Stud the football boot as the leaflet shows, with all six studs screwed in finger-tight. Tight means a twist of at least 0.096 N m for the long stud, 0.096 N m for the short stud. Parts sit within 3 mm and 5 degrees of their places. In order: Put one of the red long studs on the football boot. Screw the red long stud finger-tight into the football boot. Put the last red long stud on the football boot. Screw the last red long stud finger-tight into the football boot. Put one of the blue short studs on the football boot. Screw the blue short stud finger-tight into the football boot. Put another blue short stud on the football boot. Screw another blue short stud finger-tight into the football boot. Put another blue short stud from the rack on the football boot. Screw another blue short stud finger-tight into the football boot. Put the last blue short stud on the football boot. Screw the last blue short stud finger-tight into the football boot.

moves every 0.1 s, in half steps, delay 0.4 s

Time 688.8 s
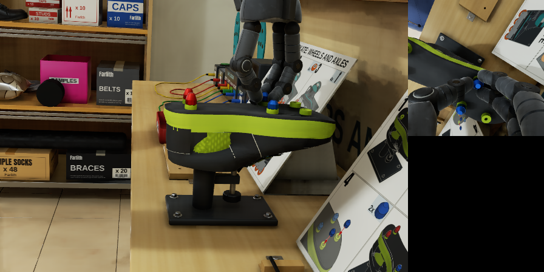C515 R527537469500600500583500556004t500485676i515512678m485511678e456442381

Rt500499500i500501500m500501500
Rt500498500i500502500m500502500
R496498503t500496500i500504500m500503500
Rm500504500
Rt500498500i500503500
Rt500500499
R498498504500498500500m500502500
R499498502500488500500t500501500
R497498501500474500500e495494502
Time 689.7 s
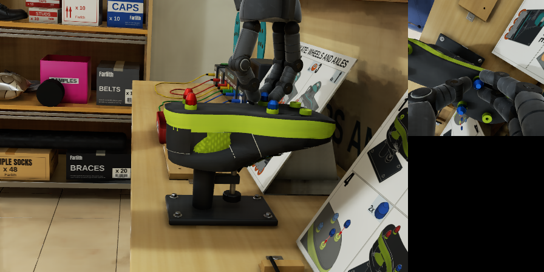C515 R526536469500600500583500556011t500481677i515515678m485514678e456442381

R498498499500456500500i500501500m500502500
R498496499500438500500t500499500
R500496500500420500500m500501500e482486509
R500496500501406498500
R499496502501400498500e474478516
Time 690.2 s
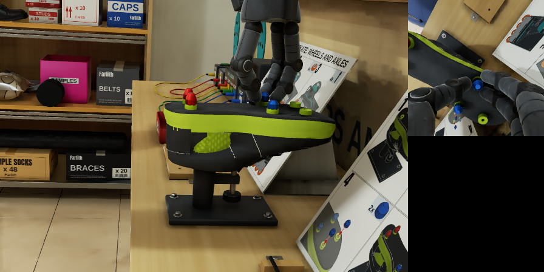C515 R526537469500600500575500566013t500481676i515517678m485517678e456442382

R499498502500400500500
R499498502500398500500e475478523
R502498501501398498500
R501496503501398498500e473478522
R501496503500398500500
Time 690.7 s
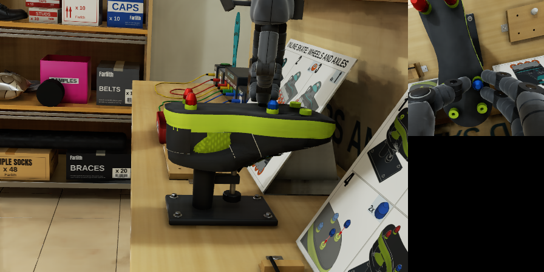C515 R527536468500600500505500600015t500480676i515517678m485518679e450437385

R500496504500398500500
R498498504501398498500e474482525
R499498502501398498500
R496496503501400498500
R498498504501402498500e474482530
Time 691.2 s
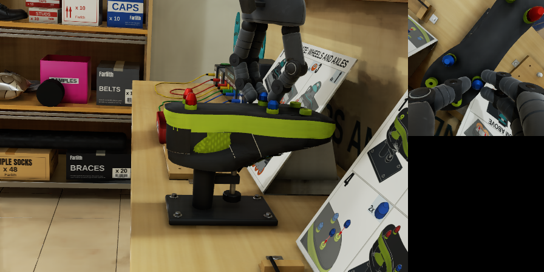C515 R528536468499600500423499564015t500480676i515517678m485518679e443431391

R498498504501402498500e481486524
R497496505500404500500e496496509
R498496504500404500500e504502500
R496498503501404498500e503502499
R496496504501402498500e501500498
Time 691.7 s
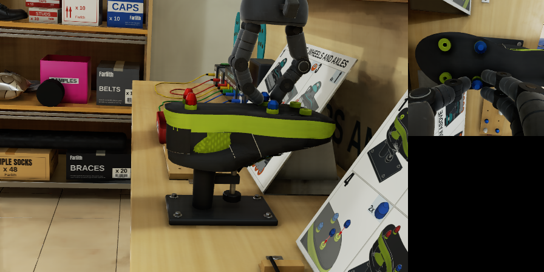C515 R528537469500600500403500477015t500480676i515518678m485518679e435425399

R494496504500404500500e503502499
R496496503500404500500e504502500
R497498501500404500500e504502497
R496498503501402498500e504502497
R496498503500410500500e511506492
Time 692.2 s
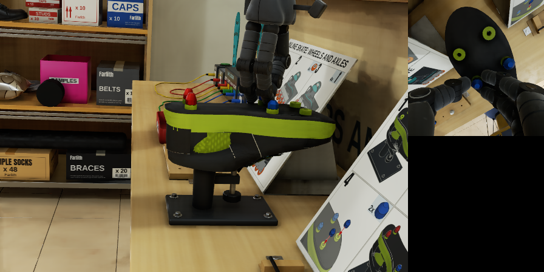C515 R528536469500600500457500410015t500480676i515518678m485518679e433424400

R496498503500422500500e523514480
R497498501500438500500e529518472
R497498501500456500500e528518476
R497496501500474500500e522514482
Re520512487
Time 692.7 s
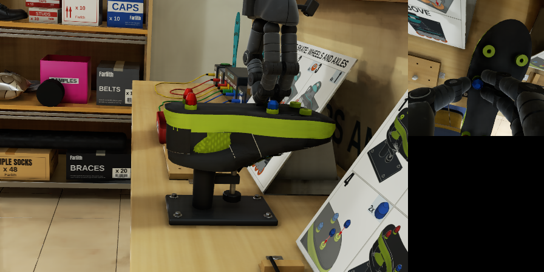C515 R527536470500600500540500408015t500480676i515518678m485518679e434424400

R497496501498498499500
hold
R496498503
R496498503500500500500
hold
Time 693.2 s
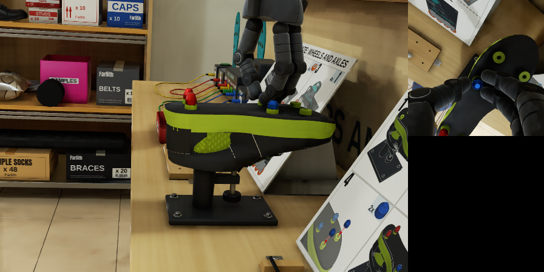C515 R527536470500600501564501423015t500480676i515518678m485518679e439428394

Rt500504500i500495500m500494499e513510491
hold
R496498503t500504500i500495500m500494500e516510490
Rt500499500i500495500m500495500
Ri500499500m500495500
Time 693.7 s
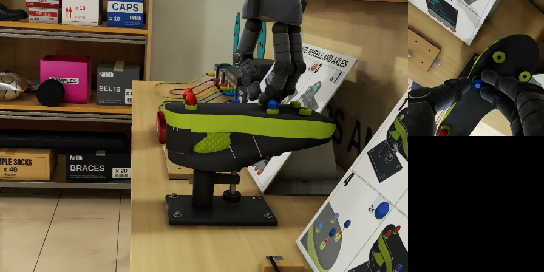C515 R527536470500600500564500423015t500480676i515517678m485518679e439428394

Rm500494499
R496498503500506500500t500502500i500497499m500498499
R496498503500518500500t500505498i500495498m500497498
R496498503500536500500t500508497i500493497m500495497
R498498504500552500500t500506498
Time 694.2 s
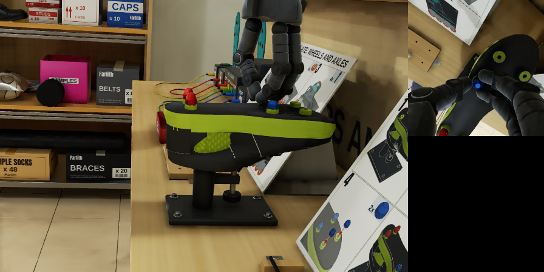C515 R527536470500600500564500423008t500482676i515513679m485512679e441429392

R499498502500570500500
R499498502500588500500
R499496502500598500500
R499496502500602500500e532524485
R499496502499602502500m500496499
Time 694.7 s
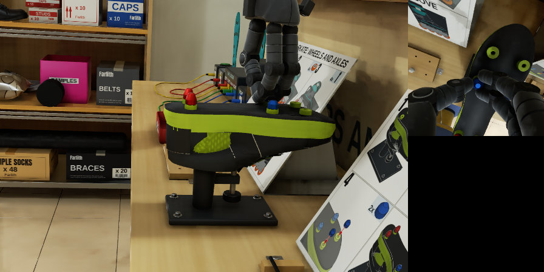C515 R527537470500600500538500408004t500484676i515512678m485511678e444431391

R499496502499602502500
R498498499500602500500e528524485
R498498499500600500500
R496498498500600500500
R498498499499602502500
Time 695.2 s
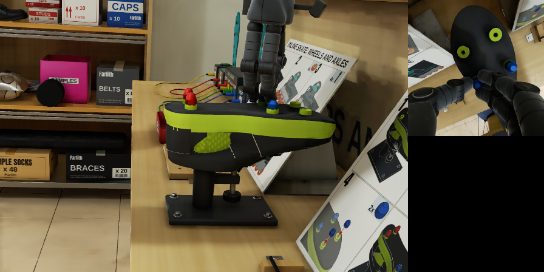C515 R528536469500600500451500413004t500484676i515512678m485510677e451437385

R498498499499602502500e523520494
R497498501497602501500t500507497i500496499m500498499
R496498500497600501500
R496498498500602500500e523524489
R496496498500600500500
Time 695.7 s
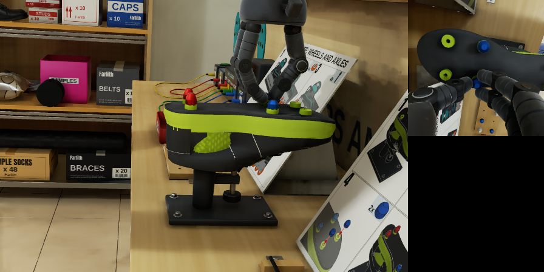C515 R528536469500600501401500487004t500483676i515511678m485509678e458444381

R494498499500592500500e514514494
R495498502499590502500e508506497
R495496502500588500500e502500501
R493498501500588500500e491492504
R493498501500592500500
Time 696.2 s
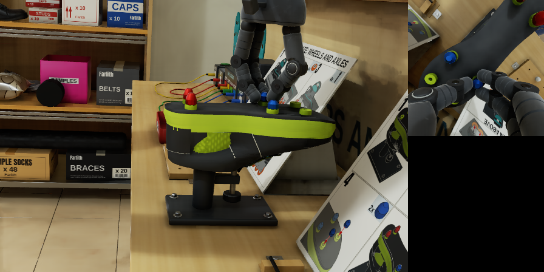C515 R528537468500600500429500571004t500484676i515511678m485510678e463449378

R492496503500598500500e511510496
R495498502500596500500e500498500
R494498504500590500500e493492505
R493498505500582500500e487486507
R494498504499574502500e475474514
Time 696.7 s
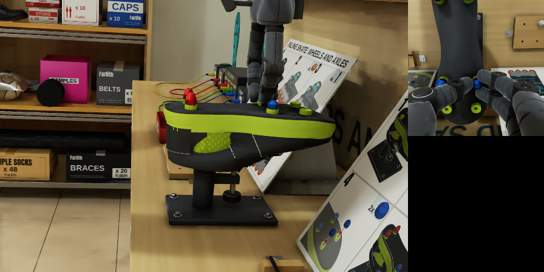C515 R527537468500600500504500600004t500484676i515511678m485510678e463448378

R494498504500558500500e475474514
R496498504500542500500e482484509
R496498503502526501500e491492504
Rm500495498
hold
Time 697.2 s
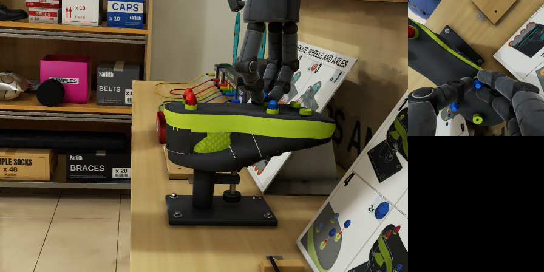C515 R527537469500600500572500569004t500485676i515511678m485511678e459445380

hold
Rt500504499i500497499m500497499
Rt500501500i500499500m500499500
Rt500499500i500501500m500501500
Rt500498500i500502500m500502500
Rt500496500i500504500m500504500
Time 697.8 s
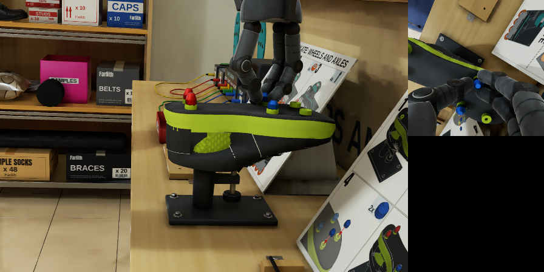C515 R527536469500600500583500556005t500484676i515512678m485511678e456442381

hold
Rt500499500i500503500
Rt500502500m500502500
R496498503500496500500
R496498503500486500500
R499496502498472499500
R499496502498454499500
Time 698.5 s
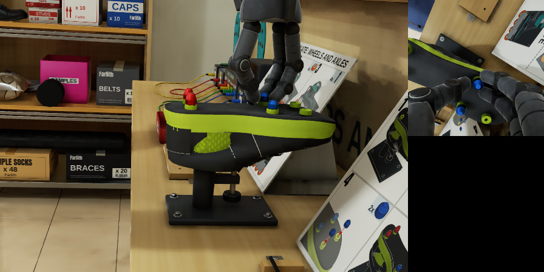C515 R526537469500600500582500557012t500481676i515516678m485515678e456442381

R499496502500438500500m500499500e486488506
R498498499500420500500
R498496499501406498500t500500499e478480513
R501498503501398498500
R501496503500398500500e475480519
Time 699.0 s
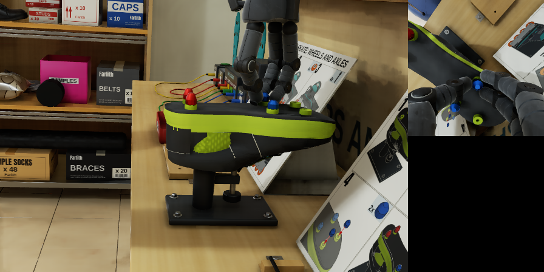C515 R526537469500600500565500576011t500483676i515516678m485516678e455441382

R501498503500398500500
R501496503500400500500t500501500e473478522
R499496502501400498500
R499498502501398498500e473478522
R501498503501398498500
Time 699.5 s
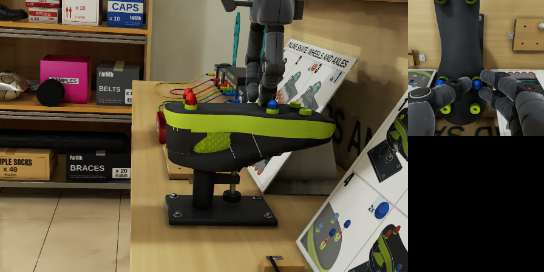C515 R527537468499600500483500599011t500482676i515516678m485516678e449436386

R500496504500398500500
R498496504500398500500t500502500e473480531
R498498504501400498500
R496498504501402498500
R496498503501402498500
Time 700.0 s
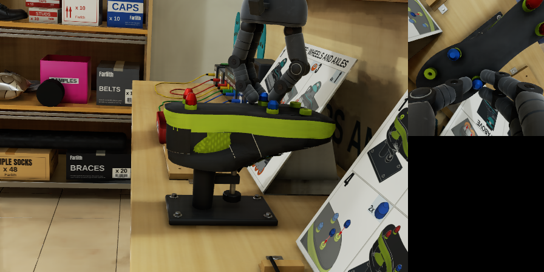C515 R528537468500600500411500546011t500482676i515516678m485516678e441429393

R498496504500404500500e495496511
R496496503500404500500t500501499e504502500
R496498504501404498500e506504496
R496498504501402498500e503502499
R496496504500402500500e502502501
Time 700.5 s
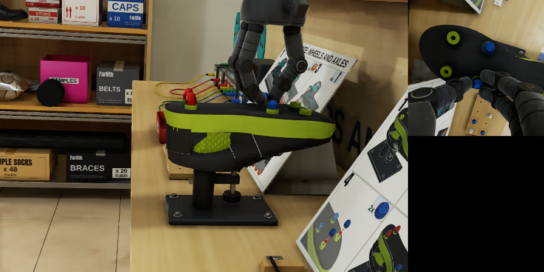C515 R528537469500600500410500457011t500482676i515516678m485516678e434424400

R496496503500404500500e504502500
R496498503500404500500e504502497
R496498500500404500500e504502497
R496496500500412500500t500499500e510506489
R495496502501424498500e523514476
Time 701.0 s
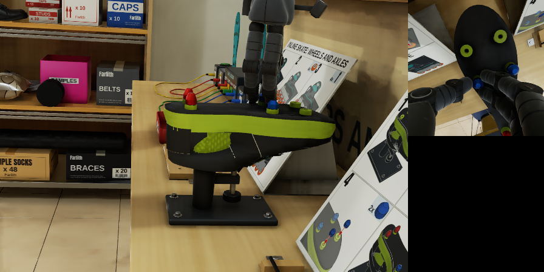C515 R528537470500600500476500403010t500483676i515516678m485516678e434424401

R497498501501440498500e529518472
R497498501500458500500e527518478
R496498503500474500500i500501500m500502500e525514486
Rt500499501i500502500e521512488
Rm500502500e517510493
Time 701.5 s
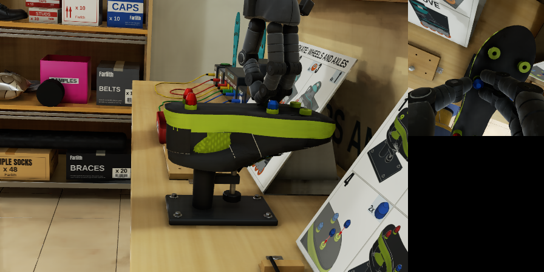C515 R527536470500600501552500414011t500482676i515516678m485516678e435425398

Rt500499501e513510496
hold
hold
Rt500501500i500498500m500499500
R497496501t500505500i500494500m500495500e513506497
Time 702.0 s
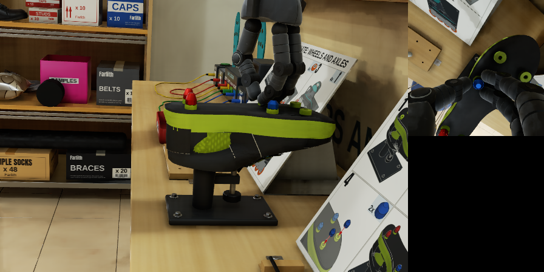C515 R527537470500600501565500424014t500481676i515518678m485517678e439428394

R498496499500502500500
R500498500500512500500t500505500i500494500m500495500e518510491
R499498502498526499500t500500499i500499500m500495500
R499498502498544499500t500500499m500495500
R499498502500560500500t500504499i500497499m500499499
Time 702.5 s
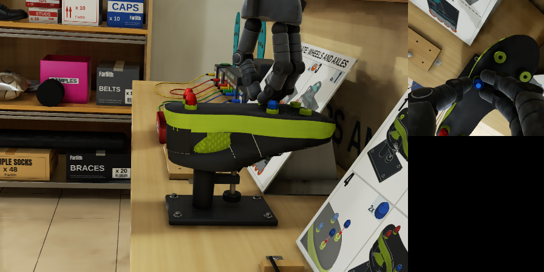C515 R527536470500600501565500424009t500483677i515515679m485515678e440429393

R499498502500578500500t500508498i500495498m500498498
R499498502499594502500t500510497i500493497m500496497
R499498502499600502500i500494498m500496498
R500498500500600500500e531526482
R498498499500602500500t500508497
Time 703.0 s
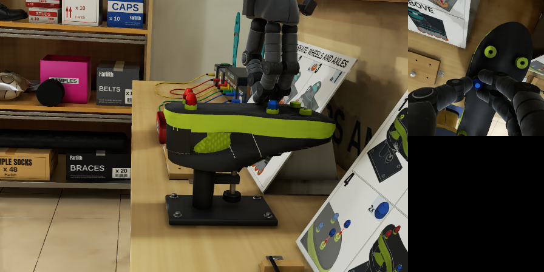C515 R527536470500600501532500405006t500483677i515512679m485512678e444431390

R498498499500602500500
R499500497499602502500e529524487
R498500499497602501500
R498498499497602501500
R496500498500600500500
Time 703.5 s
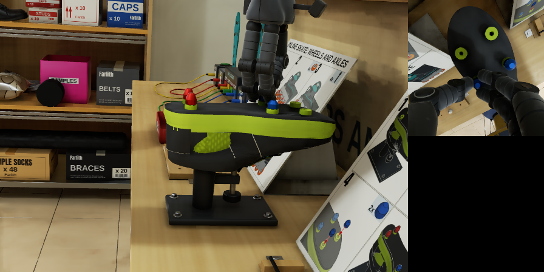C515 R528536469500600501444501417004t500484677i515512678m485511677e452438385

R496500498500600500500e523522485
R496498498499600502500
R494498499499602502500
R495498497500600500500e521522490
R494498499500596500500
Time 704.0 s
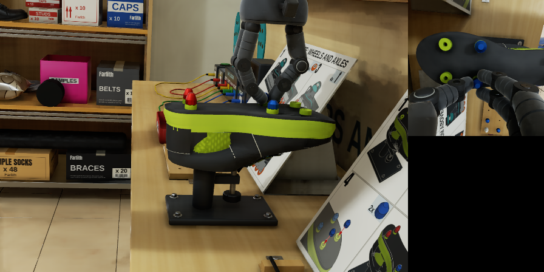C515 R528536469500600501400500495004t500485677i515511678m485511677e459444380

R494498499499592502500e507508499
R494498499499588502500
R493498501499588502500e493490505
R493498501500590500500e491488504
R492496503498596499500
